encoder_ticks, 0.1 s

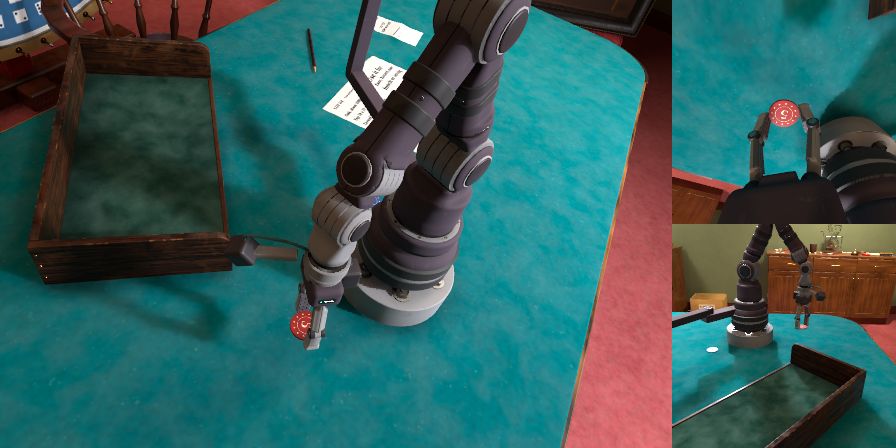R joints -26 18 6 134 2 29 31, 163 98 82, 0 0 -100, 0 -100 0, 38. Camera 291 346 568, -30 -60 -74, -95 23 20
1753,2250,2114,3569,2069,2373,2396,38

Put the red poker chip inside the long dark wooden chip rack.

1756,2242,2111,3566,2069,2385,2390,28
